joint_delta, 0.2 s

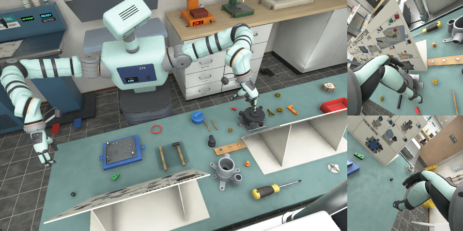R joints 112 94 -92 110 -112 64 -159, 559 -315 140, 0 0 -100, 99 13 0, 48, tips 13 9 104, 18 69 105, 4 70 105. L joints 3 111 25 108 125 -111 112, 447 455 180, -14 -14 -98, -62 -76 19, 60, tips 13 11 103, 13 -88 104, 5 -37 63. Torso joints 161. Base. Camera 973 164 738, -67 0 -74, 9 99 -8

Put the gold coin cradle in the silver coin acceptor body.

R486505536500498523487500t500500500i500500500m500500500 L812575092486467582533500t500500500i500499500m500500500 T493 B500500500
